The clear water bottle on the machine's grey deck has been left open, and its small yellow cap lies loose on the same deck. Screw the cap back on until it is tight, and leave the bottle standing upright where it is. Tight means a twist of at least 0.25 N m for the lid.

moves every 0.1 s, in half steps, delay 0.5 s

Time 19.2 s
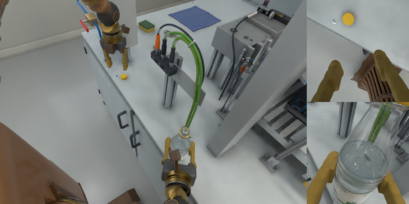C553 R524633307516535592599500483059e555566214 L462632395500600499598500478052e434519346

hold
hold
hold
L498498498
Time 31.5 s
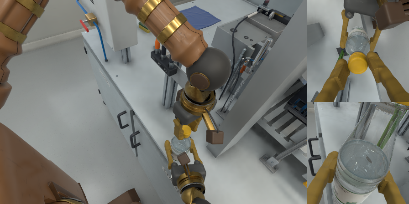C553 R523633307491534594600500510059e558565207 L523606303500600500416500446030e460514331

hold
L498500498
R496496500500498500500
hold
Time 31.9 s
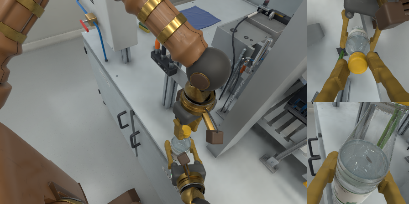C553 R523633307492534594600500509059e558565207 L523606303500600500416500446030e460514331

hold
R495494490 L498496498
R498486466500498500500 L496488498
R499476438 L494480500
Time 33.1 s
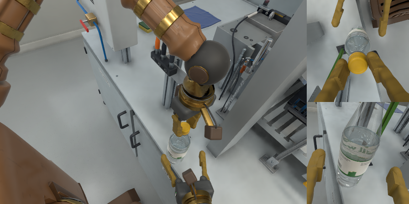C553 R525627291491535593599500510099e563559195 L520602307500600500415500447030e456513333

L419492606e418534548
L417496606e420536542
L419496610e424540538
L419498610
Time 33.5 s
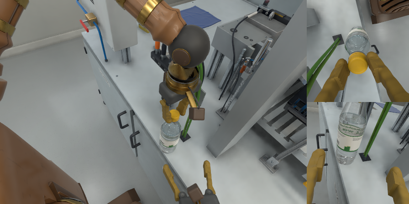C553 R525626287490535593599500510099e564557190 L512602320500600500415500447030e445514340

L417496610
L417496610
L420494614
L432494618e465540514
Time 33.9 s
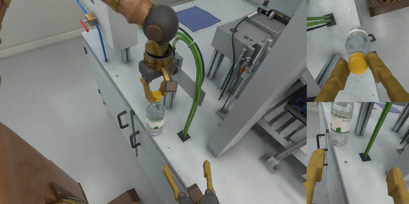C553 R525626288490535593599500510099e564557190 L499602337500600499415500447030e427519347

L454492622
L482492623
L510492612
L531492597
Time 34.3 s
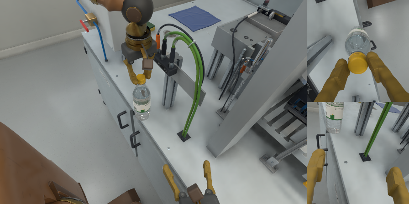C553 R525626288490535593599500510099e564557190 L488602352500600499415500447030e411526350

L538492576
L537494560
L528498543
L519502527
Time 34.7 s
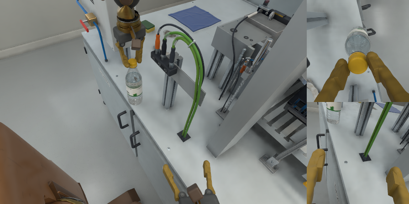C553 R525626288490535593599500510099e564557190 L484602372500600499415499447030e408530352

L509510514
L500514504
L496514500
L494510498
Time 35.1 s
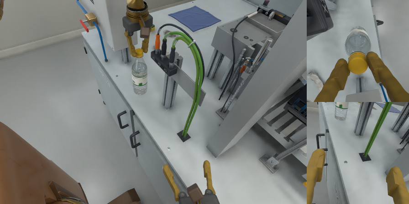C553 R525626288491535593599500510099e564557190 L490602384500600499415499447030e418529352

L494504496
L494500496
hold
hold
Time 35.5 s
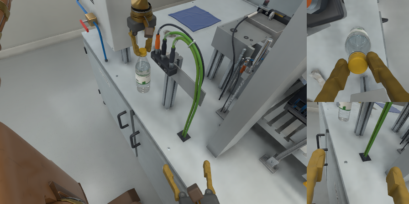C553 R525626288490535593599500510099e564557190 L491604385500600500415500447030e421530353

hold
L494496498500500500530
hold
hold
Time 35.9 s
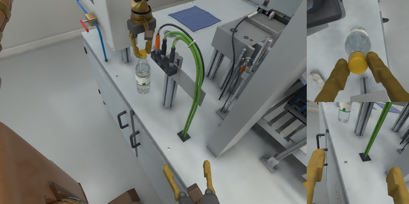C553 R525626288490535593599500510099e564557190 L491606385500600500415500447030e421530353

hold
hold
hold
L494486496
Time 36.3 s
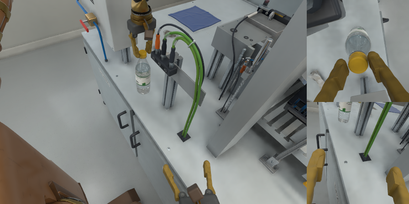C553 R525626287490535593599500510099e564557190 L491605385500600500415500447058e421530353

L496456494
L487424489e518484493
L467402476e490478493
L444400465
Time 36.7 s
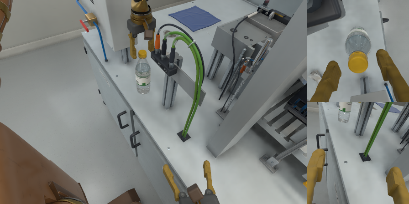C553 R525626287490535593599500510099e564557190 L491606385500600500415500447060e421530353

L434418461
L438442465
L457468476
hold
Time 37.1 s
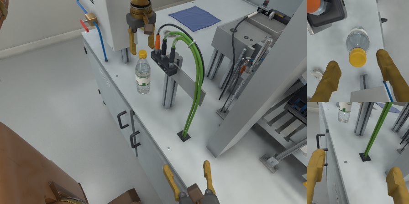C553 R525626288490535593599500510099e564557190 L489595383500600500415500447060e418528352

hold
hold
L494498496
hold
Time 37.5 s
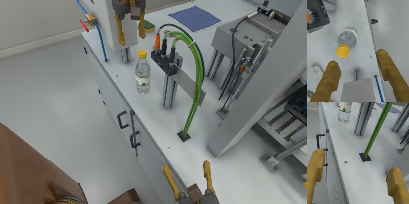C553 R525626288490535593599500510099e564557190 L481586378501600500415501447060e406527350

hold
hold
hold
hold
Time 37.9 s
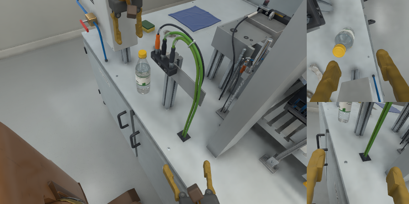C553 R525626287490535593599500510099e564557190 L481585378500600500415500447060e406527350

hold
hold
hold
hold
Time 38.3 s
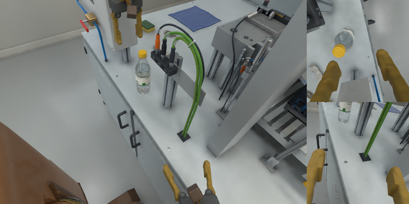C553 R525626287490535593599500510099e564557190 L481585378500600500415500447060e406527350

hold
hold
hold
hold
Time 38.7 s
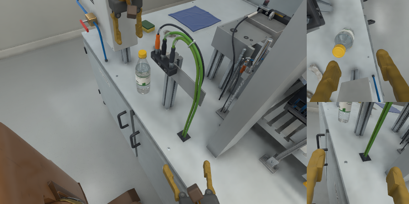C553 R525626287490535593599500510099e564557190 L481585378500600500415500447060e406527350

done
